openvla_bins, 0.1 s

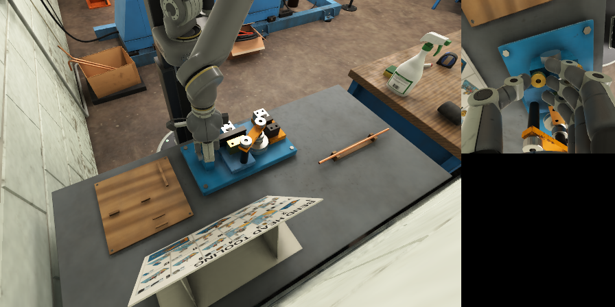R -73 -9 749, -2 59 81, -17 -80 58, 22, tips 0 -23 176, 30 18 177, 0 22 178, -30 18 177. Base. Camera 729, 2 -59 -81

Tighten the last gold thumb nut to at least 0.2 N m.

128 127 126 128 111 105 41 128 126 128 128 129 128 128 129 128 128 129 128 128 128 128
